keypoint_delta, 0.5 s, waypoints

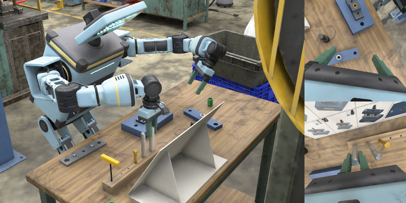R -8 808 1294, 0 100 0, -61 0 -79, 22. L 200 781 1668, -49 86 -11, -22 0 97, 110. Base. Camera 940, 0 46 89, 100 1 0

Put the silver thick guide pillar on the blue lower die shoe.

R500442503488500484514500518 L500500500 B500500500
